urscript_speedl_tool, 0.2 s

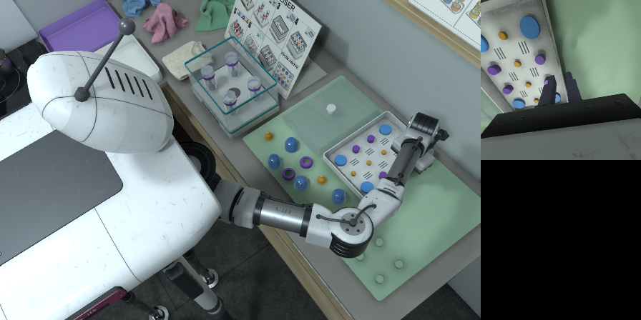R 349 1172 607, 1 100 0, 57 0 -82, 20. Base. Camera 1261, -11 86 50, 99 12 0

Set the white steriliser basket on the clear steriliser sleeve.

speedl(in_tool([-0.004, -0.005, 0.061, 0.00, 0.00, 0.00]), a=5)
rq_move(221)
set_base([0.000, 0.000, 0.00])
